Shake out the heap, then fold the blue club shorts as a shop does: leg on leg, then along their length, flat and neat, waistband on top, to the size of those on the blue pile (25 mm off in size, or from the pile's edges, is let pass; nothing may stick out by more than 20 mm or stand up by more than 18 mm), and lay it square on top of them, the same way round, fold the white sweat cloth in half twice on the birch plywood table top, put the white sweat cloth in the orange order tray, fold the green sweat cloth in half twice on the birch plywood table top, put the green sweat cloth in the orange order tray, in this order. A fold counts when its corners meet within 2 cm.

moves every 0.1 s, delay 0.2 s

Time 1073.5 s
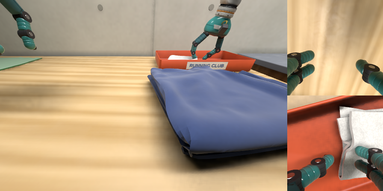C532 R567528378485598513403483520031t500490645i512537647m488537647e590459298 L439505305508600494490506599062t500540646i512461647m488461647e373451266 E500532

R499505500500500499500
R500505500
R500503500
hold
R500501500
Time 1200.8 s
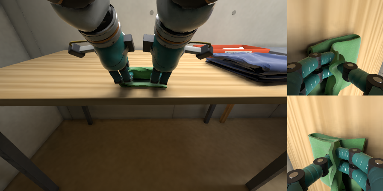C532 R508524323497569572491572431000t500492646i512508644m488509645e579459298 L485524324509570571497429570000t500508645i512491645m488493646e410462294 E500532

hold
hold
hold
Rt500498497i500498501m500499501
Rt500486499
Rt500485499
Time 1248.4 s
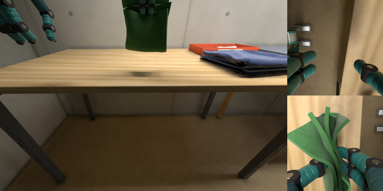C532 R503488348500600505502505400004t500488645i512509648m488509648e561432299 L443503318507600495495506600056t500537645i512464647m488464647e381446275 E500532

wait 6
B501499500
B502497502
B504493504
B507489506
B509485507
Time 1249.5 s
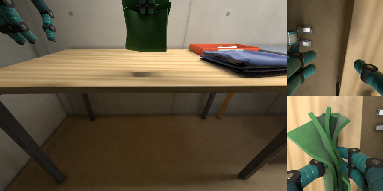C533 R502488349500600505503505400004t500488645i512509648m488509648e561432300 L442503318507600495494506600056t500537645i512464647m488464647e381446274 E500532

B511482508
B513480510
B514477512
B516474514
B518471515
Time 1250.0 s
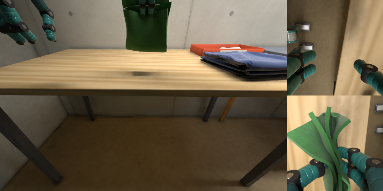C531 R502487354500600505504505400004t500488645i512509648m488509648e562431306 L443502323507600495493506600056t500537645i512464647m488464647e382445278 E500532

B520469516
B521467516
B521465517
B522464518
B523463519
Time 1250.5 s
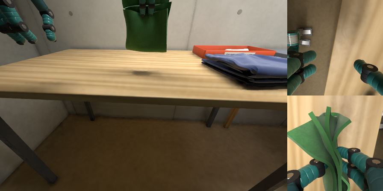C532 R506484350500600505505505400004t500488645i512509648m488509648e565428301 L447499318507600495492506599056t500537645i512464647m488464647e385442272 E500532

B524462519
B525462520
B525462520
B524462519
B523462519
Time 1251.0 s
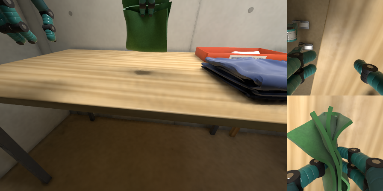C532 R503490350500600505504505400004t500488645i512509648m488509648e562434302 L443504319507600495492506600056t500537645i512464647m488464647e382447273 E500532

B523463519
B522464518
B522466517
B521468517
B519470516
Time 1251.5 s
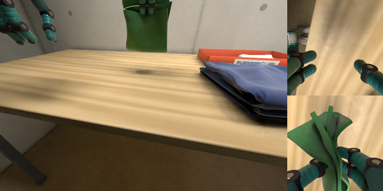C532 R502488349500600505503505400004t500488645i512509648m488509648e560432299 L442503318507600495494506600056t500537645i512464647m488464647e380446275 E500532

B517472514
B516474512
B514477511
B512481510
B510484509
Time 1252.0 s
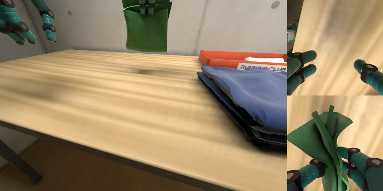C532 R501488346500600505503505400004t500488645i512509648m488509648e559432296 L442503316507600495494506600056t500537645i512464647m488464647e379446272 E500532

B508487507
B506490505
B504494503
hold
hold
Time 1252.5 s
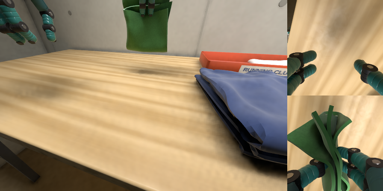C532 R502492349500600505502505400004t500488645i512509648m488509648e560436299 L442506319506600494495506600056t500537645i512464647m488464647e380449275 E500532

hold
hold
hold
hold
hold
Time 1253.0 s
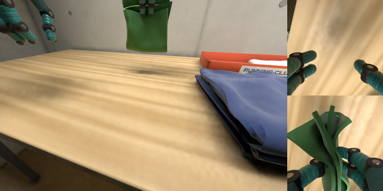C532 R502490346500600505501505400004t500488645i512509648m488509648e561434296 L442504316507600495495506600056t500537645i512464647m488464647e380447273 E500532

hold
hold
hold
hold
hold
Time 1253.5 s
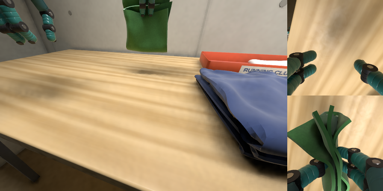C532 R502490346500600505502505400004t500488645i512509648m488509648e560434296 L442504316507600495495506600056t500537645i512464647m488464647e380447273 E500532

hold
hold
hold
hold
hold
